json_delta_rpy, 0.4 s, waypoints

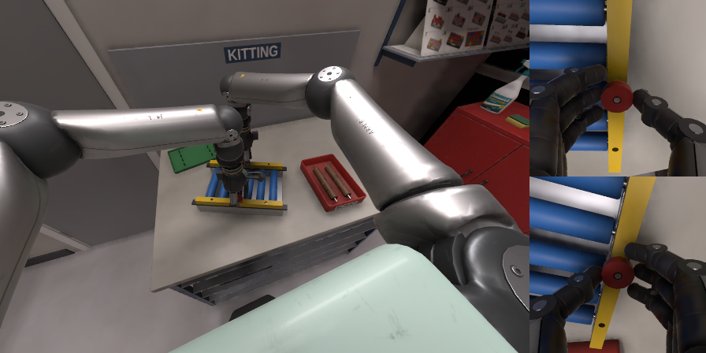R 667 -164 951, 0 0 -100, 99 -14 0, 29, tips 0 -23 145, 23 15 146, 0 23 147, -23 16 145. L 490 -78 952, 0 1 -100, -88 48 1, 28, tips 0 23 145, 23 -19 147, 0 -22 147, -23 -21 147. Base. Head -22 49. Camera 128 -31 1478, 60 -25 -76, -38 -92 0

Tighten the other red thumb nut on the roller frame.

{"right": {"position": {"x": 0.3, "y": 0.8, "z": 0.2}, "rotation": {"roll": 0.1, "pitch": 0.1, "yaw": 41.9}, "grip": 0.35, "thumb": {"thumb_x": 0.0, "thumb_y": -9.6, "thumb_z": -1.0}, "index": {"index_x": 0.0, "index_y": 11.8, "index_z": 1.0}, "middle": {"middle_x": 0.0, "middle_y": 6.5, "middle_z": -1.1}, "ring": {"ring_x": 0.0, "ring_y": 10.8, "ring_z": 1.0}}, "left": {"position": {"x": 0.4, "y": 0.4, "z": 0.1}, "rotation": {"roll": -0.3, "pitch": -0.2, "yaw": -41.6}, "grip": 0.08, "thumb": {"thumb_x": 0.0, "thumb_y": -25.6, "thumb_z": -12.0}, "index": {"index_x": 0.0, "index_y": 12.8, "index_z": -4.9}, "middle": {"middle_x": 0.0, "middle_y": 14.1, "middle_z": -4.9}, "ring": {"ring_x": 0.0, "ring_y": 12.2, "ring_z": -4.3}}}
